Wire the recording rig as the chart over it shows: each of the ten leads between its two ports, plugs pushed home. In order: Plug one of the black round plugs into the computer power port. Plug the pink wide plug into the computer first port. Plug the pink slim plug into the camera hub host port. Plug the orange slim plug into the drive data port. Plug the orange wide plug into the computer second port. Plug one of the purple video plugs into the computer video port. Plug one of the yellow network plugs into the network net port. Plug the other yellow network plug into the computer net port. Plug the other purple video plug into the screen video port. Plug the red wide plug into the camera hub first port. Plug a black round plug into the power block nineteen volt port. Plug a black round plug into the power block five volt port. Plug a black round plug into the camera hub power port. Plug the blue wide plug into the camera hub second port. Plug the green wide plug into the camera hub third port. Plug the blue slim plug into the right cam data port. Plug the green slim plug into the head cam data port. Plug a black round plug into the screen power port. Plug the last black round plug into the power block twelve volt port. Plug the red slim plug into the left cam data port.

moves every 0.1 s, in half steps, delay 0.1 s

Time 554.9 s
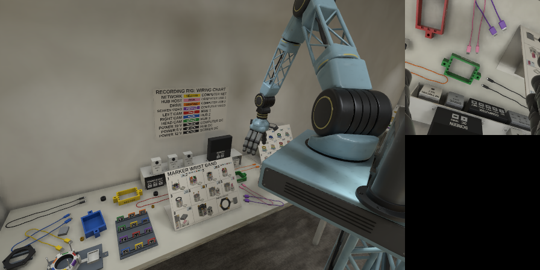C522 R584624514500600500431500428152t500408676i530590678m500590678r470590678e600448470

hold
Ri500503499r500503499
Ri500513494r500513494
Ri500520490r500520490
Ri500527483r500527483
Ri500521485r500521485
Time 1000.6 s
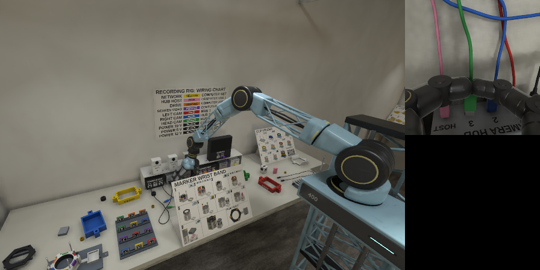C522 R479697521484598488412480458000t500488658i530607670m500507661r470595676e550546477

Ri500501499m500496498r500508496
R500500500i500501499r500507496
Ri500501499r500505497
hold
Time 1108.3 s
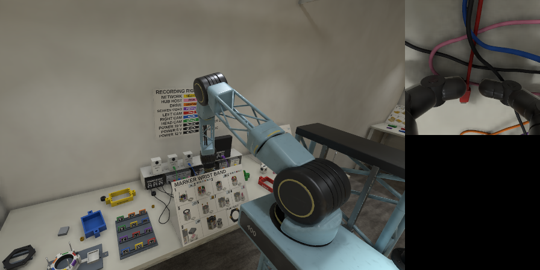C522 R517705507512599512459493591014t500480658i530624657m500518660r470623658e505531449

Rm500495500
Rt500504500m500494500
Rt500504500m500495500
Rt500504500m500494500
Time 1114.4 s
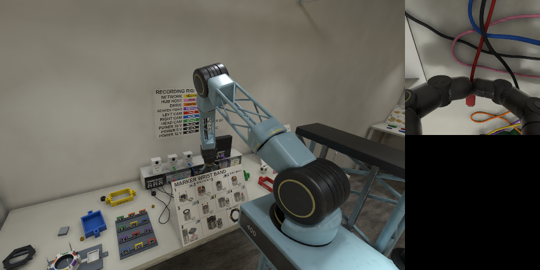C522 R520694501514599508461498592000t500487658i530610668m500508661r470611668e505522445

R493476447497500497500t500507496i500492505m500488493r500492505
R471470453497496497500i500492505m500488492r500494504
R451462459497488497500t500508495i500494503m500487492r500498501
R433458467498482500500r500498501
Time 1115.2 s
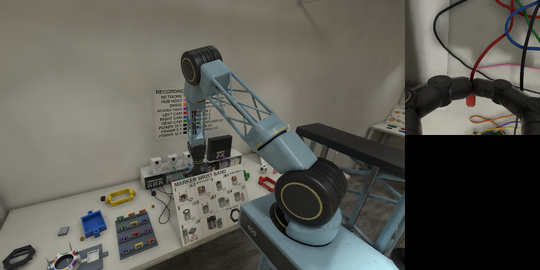C522 R500680484514599509443500582000t500487658i530597675m500508661r470603673e495508428

R414474490504462501500r500498501
R415476498504456501500r500498501
R414480502506452501500r500498501
R416482509505450503500r500498501
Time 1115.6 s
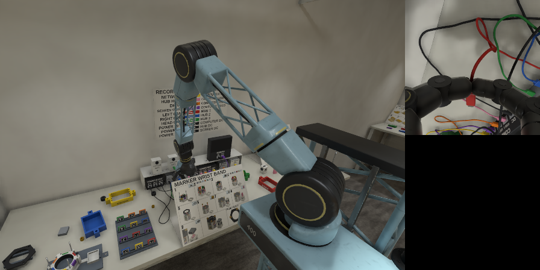C522 R481674483509598516421498562000t500487658i530595676m500508661r470601674e489505419

R421486514505446503500
R424488519503446503500r500498500
R426492521502446500500
R431494524498446498500r500498501
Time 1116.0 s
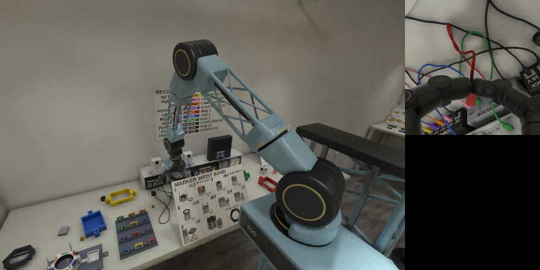C522 R464671486501598521404495526000t500487658i530595676m500508661r470598675e490504418

R437498525497446495500r500497501e514518530
R445498529497448493500e512522531
R451500528497450493500e510524531
R455502529499456494500e510526531
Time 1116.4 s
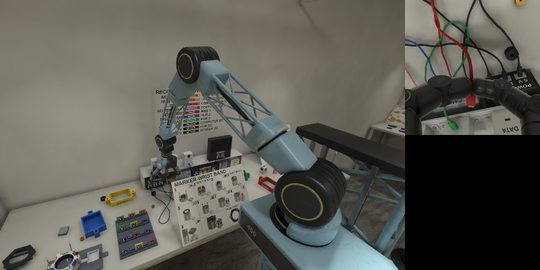C522 R450670491498598518401500486000t500487658i530595676m500508661r470595676e492508424

R459506528501464496500e508526528
R466508527500472498500e505526526
R472512525500478500500
R476512526500484500500
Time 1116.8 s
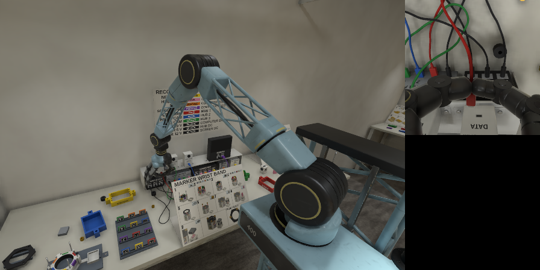C522 R442672497497598517408504461000t500487658i530595676m500508661r470594676e493513430

R480514526500488502500
R483514523502488502500
R493510515
hold
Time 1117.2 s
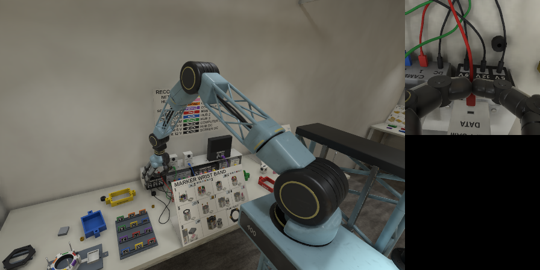C522 R438675503495598517412503453000t500487658i530595676m500508661r470594676e494519435

hold
hold
hold
R497502503
R496502509
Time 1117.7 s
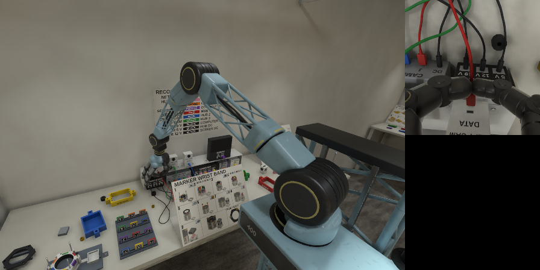C522 R438675503494598517412503453000t500487658i530595676m500508661r470594676e494520435

R496502511
R496502511
R496500507
R497500505
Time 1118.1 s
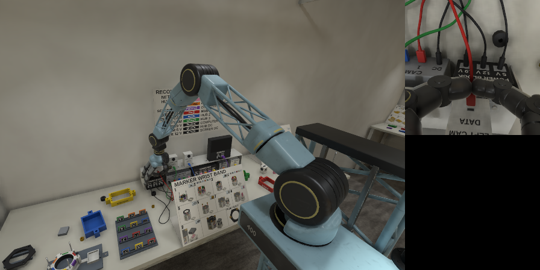C522 R437676505494598517412503453000t500487658i530595676m500508661r470594676e494522436

R497498505
hold
R499500504
R499500504
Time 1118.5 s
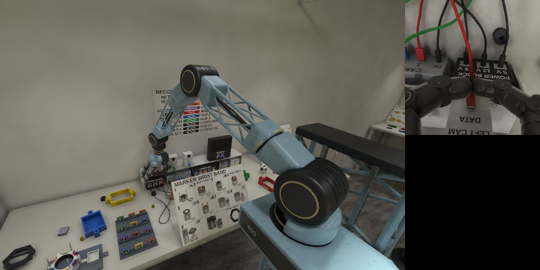C522 R436676506494598517412503453000t500487658i530595676m500508661r470594676e494522437

hold
hold
hold
R498498502i500503499r500503499
R493498505t500509495i500506497m500486491r500506498
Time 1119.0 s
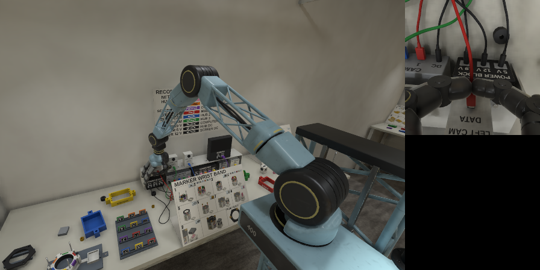C522 R436676506494598517412503453000t500487658i530595676m500508661r470594676e494523437

R491496506i500506497m500485491r500507497
R492496507t500510494i500505497m500484490
R492496507
R494498509i500501500m500483489
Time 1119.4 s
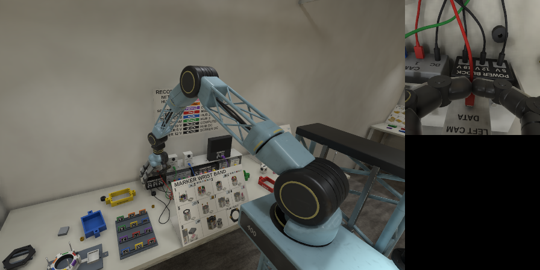C522 R435676506495598517412503453000t500487658i530601673m500508661r470601673e493523437

R494498509t500511493m500482488r500499500
R494498509i500498501
R494496509t500512492m500481487r500498501
R494496511i500497501m500480487r500498501
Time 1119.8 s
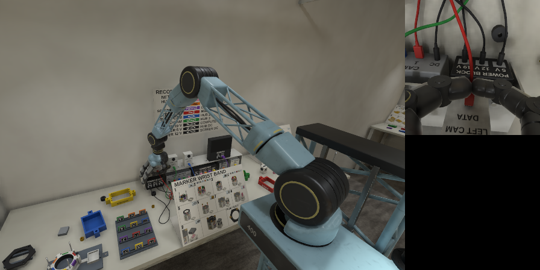C522 R435676507495598517412503453000t500487658i530601673m500507661r470601673e493524437

hold
R494498509t500513491i500497501m500479485r500497501
R494498509
Rt500514491i500497502r500497502
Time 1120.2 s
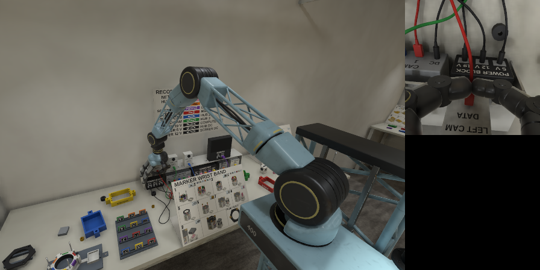C522 R435676507495598517412503453000t500487658i530597675m500507661r470598675e493524437

hold
hold
R497496505
R498498502500498500500r500499500
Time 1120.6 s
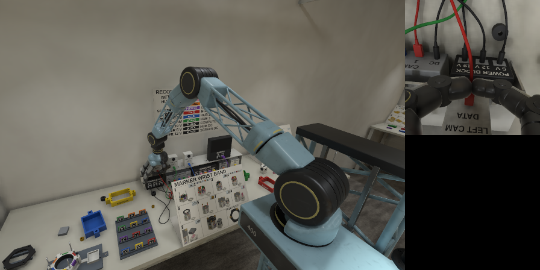C522 R435676507495598517412503453000t500487658i530595676m500507661r470596676e493524437

R500498498t500509494i500507496m500486490r500507496
R501498496t500500497i500517491m500499496r500517491
R503498497t500494500i500522486m500509499r500522486
R501498496t500493500i500519486m500511499r500522484
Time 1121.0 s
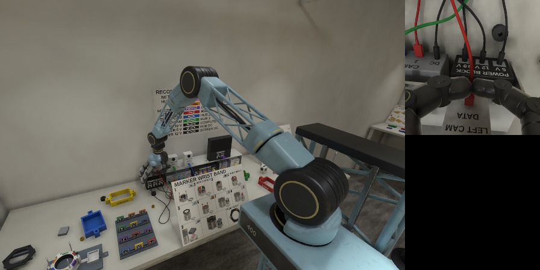C522 R435676507495598517412503452000t500487658i530607670m500508660r470607670e493524437

R501492494t500493500i500514489m500510501r500514489
R503482495t500496500m500504501
R506468493t500499500
R510456490
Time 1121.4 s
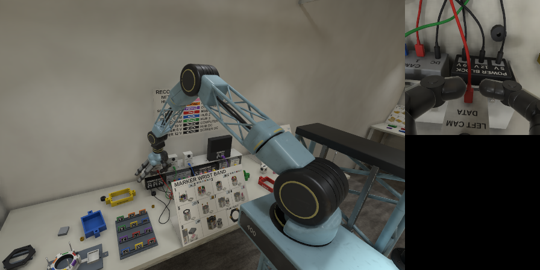C522 R435673506494598517412503452014t500480658i530624657m500518660r470625657e494522436

R527436481498500500500
R547418471496500499500
R560408466497500497500
R563408464497498497500
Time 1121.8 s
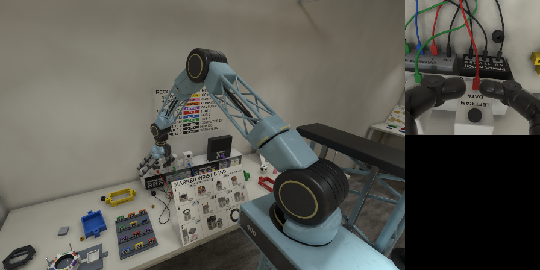C522 R442658501494599516412503452014t500480658i530625657m500518660r470625657e500509432

R562416460495498497500
R566424457493500496500
R574432452493500496500
R578440449493498496500
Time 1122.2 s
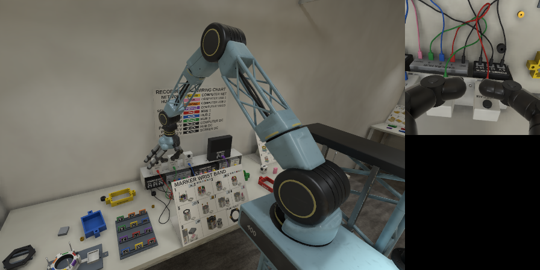C522 R456641493496599513413503451014t500480658i530625657m500518660r470625657e512491425

R583444446491498496500
R585446447491498496500
R585448447491498496500
R585454447491498494500
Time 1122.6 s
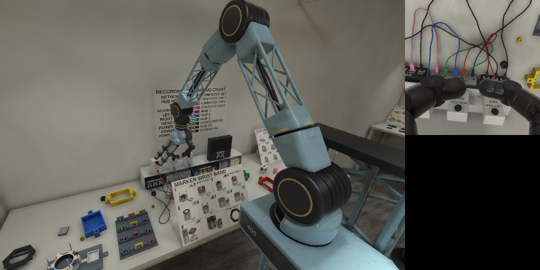C522 R474629481497600509414502449014t500480658i530625657m500518660r470625657e525477416

R587464445491498494500
R590476443491498496500
R594488442491498496500
R598500443489498494500
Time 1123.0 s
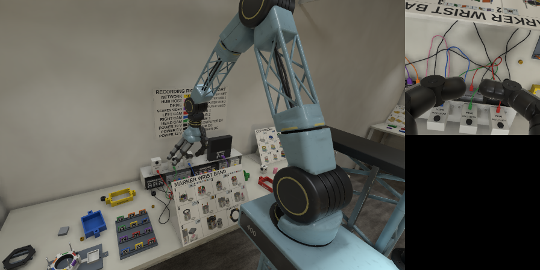C522 R493622470500600504415502448014t500480658i530625657m500518660r470625657e538467407

R594514442489498494500
R589526445491498496500e517490485
R582542452491498496500
R573556456491498494500
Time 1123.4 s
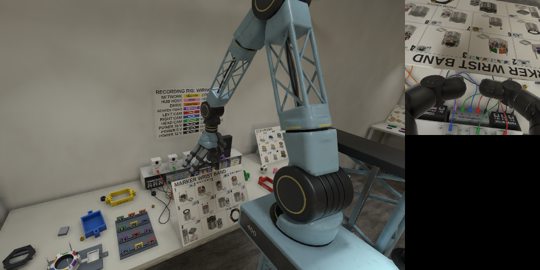C522 R513626458502600498416501446014t500480658i530625657m500518660r470625657e545463401

R565572463491498494500
R559582465491496494500
R552586466493498494500
R546588465493498496500
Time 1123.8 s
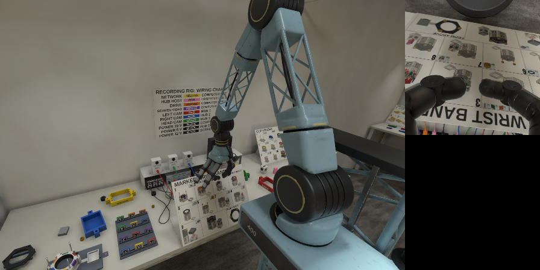C522 R526642450507599491417501444014t500480658i530625657m500518660r470625657e545467410

R539590463495498497500
R532592464497498497500
R526594467497498497500
R523592468497498497500
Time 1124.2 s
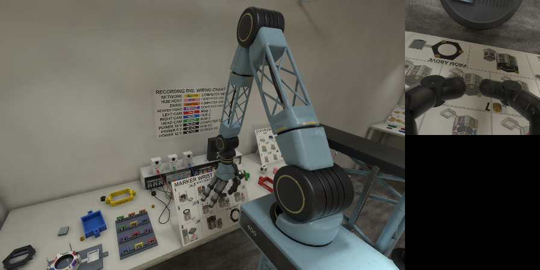C522 R534662442509599487418500443014t500480658i530625657m500518660r470625657e540479425

R522590472497498497500
R518588473
R517582477
R517574479498500500500
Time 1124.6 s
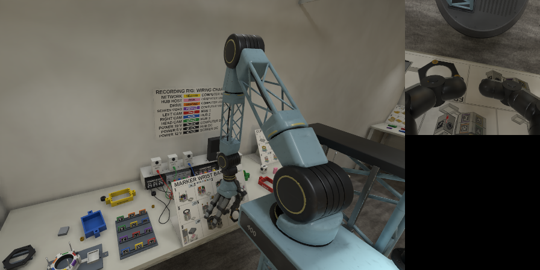C522 R539681436511598485418500442014t500480658i530625657m500518660r470625657e532495440

R512566480
R508560483
R505554485
R505548487
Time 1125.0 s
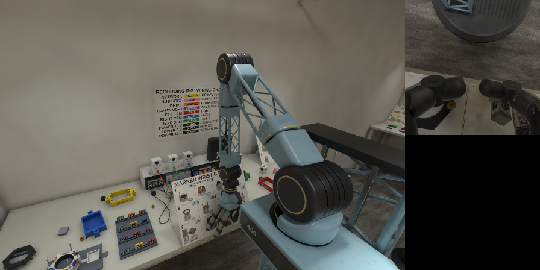C522 R541696432511598484418499442014t500480658i530625657m500518660r470625657e527511449

R504530493
hold
hold
hold
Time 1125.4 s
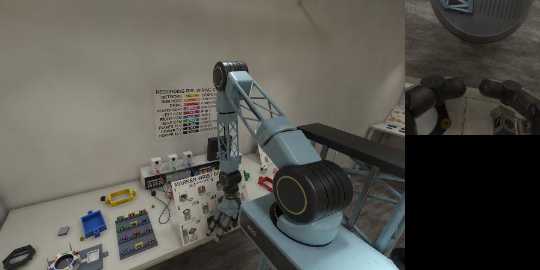C522 R542701431511598484418499442014t500480658i530625657m500518660r470625657e524518452

R494502509
R488504518500500498500
R487504524
R486504526
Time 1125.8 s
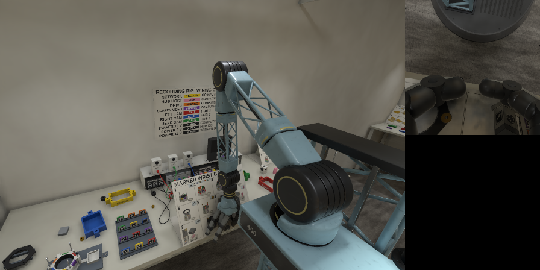C522 R540701433511598484418500442014t500480658i530625657m500518660r470625657e523518452

R485504530502500500500
R483502533
R480502535
R482502535r500498501
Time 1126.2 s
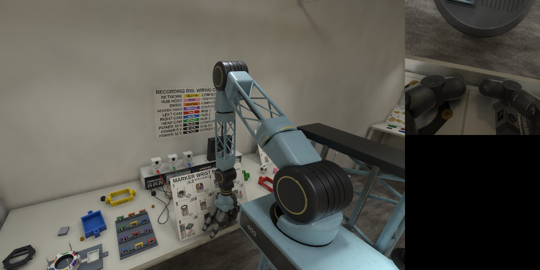C522 R537702439511598485419500442014t500480658i530625657m500518660r470626656e524518452

R482500535
R482500535r500498501
R481500533r500497503
R481500531
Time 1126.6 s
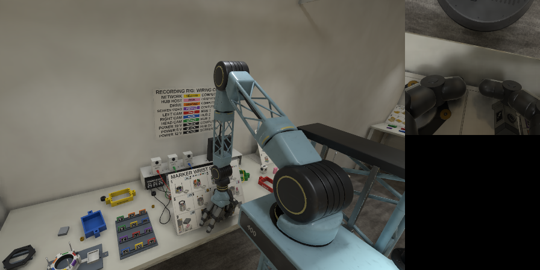C522 R533702447511598485419500442014t500480658i530625657m500518660r470624657e525518453

R488500520
Rr500499501
Rr500501500
hold
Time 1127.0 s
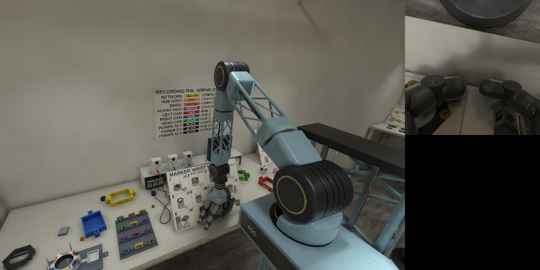C522 R531702451511598485419500442014t500480658i530625657m500518660r470624658e525518453

R502498498
R507482485r500498502
R514462472t500498500m500502500r500498502
R515442470502500500500r500502498
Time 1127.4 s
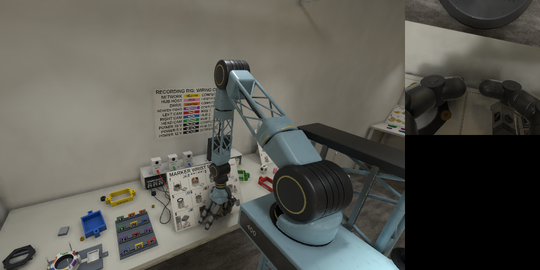C522 R532699449511598485418500442014t500480658i530625657m500518660r470622659e525517452

R511430476503500503500
R507418485503500503500t500496500m500504500
R506408489503500503500t500499500m500501500r500503497
R504404493503500503500t500496500m500504500
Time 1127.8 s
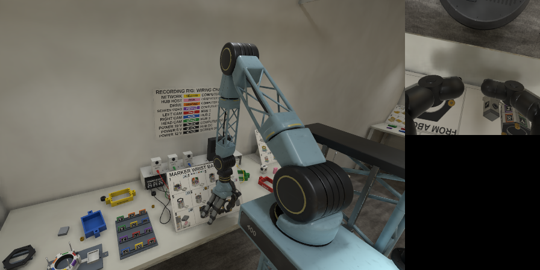C522 R534683444509599488419501442020t500477658i530625657m500521660r470622659e529502444

R504404493503502503500t500499500m500501500
R501402496505502503500t500495500m500504500r500504496
R501398496505500503500t500499500m500501500
R503398497503500503500t500496500m500504500
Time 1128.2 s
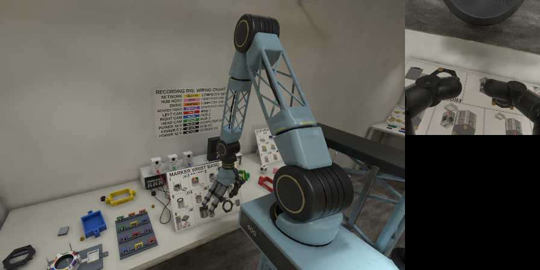C522 R534662443507599492418501443026t500475658i530625657m500524660r470622659e539482429

R503408495503500505500t500493500m500506499e543430413
R502444498t500491501m500508500e522458443
R498480498e507488479
Rt500496500
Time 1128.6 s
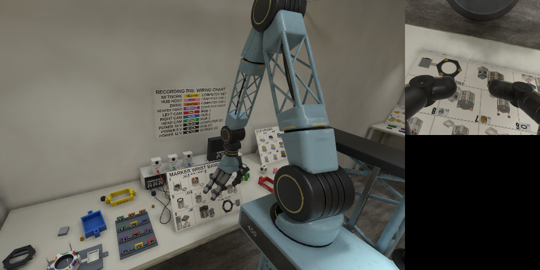C522 R535647442504600495418500442037t500469658i530625657m500529660r470622659e547468412

hold
R500500500m500501500
hold
hold
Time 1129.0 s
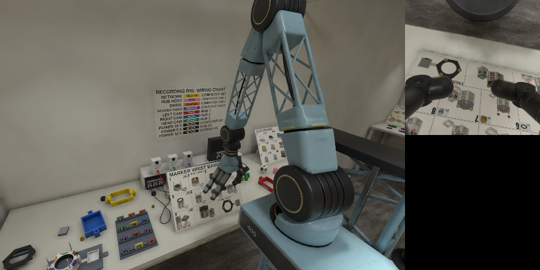C522 R535647442504600494418500443043t500466657i530625657m500532660r470622659e547468412

hold
hold
hold
hold
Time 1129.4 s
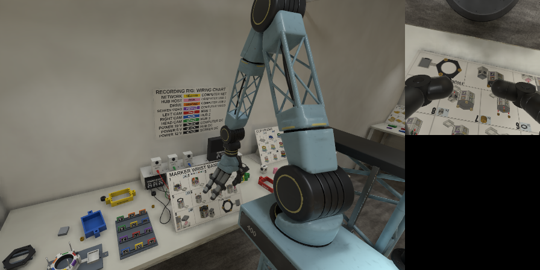C522 R535647443504600494418500443044t500465658i530625657m500533660r470622659e547468412

hold
hold
hold
hold
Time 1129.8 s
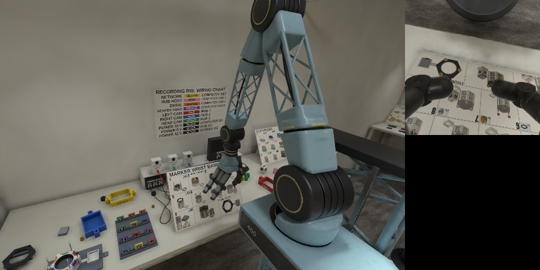C522 R535647443504600494418500443044t500465658i530625657m500533660r470622659e547468412

hold
